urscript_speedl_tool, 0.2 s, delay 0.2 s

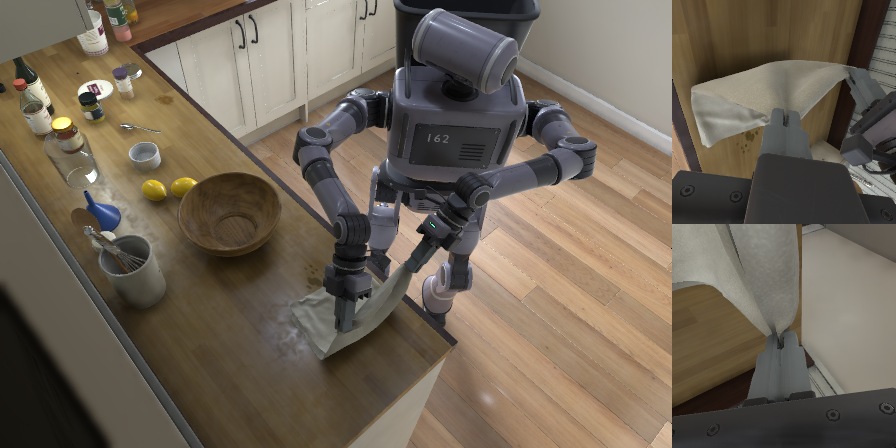R 39 985 519, -6 82 -57, 67 -39 -63, 4. L 194 952 648, -53 74 -41, -64 -67 -39, 3. Camera 1193, 2 78 62, 100 -2 0

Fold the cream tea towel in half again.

speedl(in_tool([0.049, -0.100, 0.079, 0.23, 0.20, -0.06]), a=5) # right
rq_move(255) # right
speedl(in_tool([-0.072, -0.078, 0.104, 0.13, -0.14, -0.13]), a=5) # left
rq_move(243) # left
